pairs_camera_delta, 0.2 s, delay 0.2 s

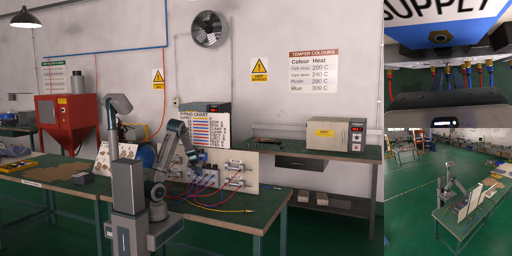R 51 334 2306, 26 79 55, 87 5 -49, 24. Base. Camera 1625, -3 -99 -16

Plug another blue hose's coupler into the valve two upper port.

position x=-16 y=+6 z=-23 rotation rx=+0.3 ry=+0.2 rz=-0.9 grip=-2 | base forward=+0 left=+0 turn_left=+0.0
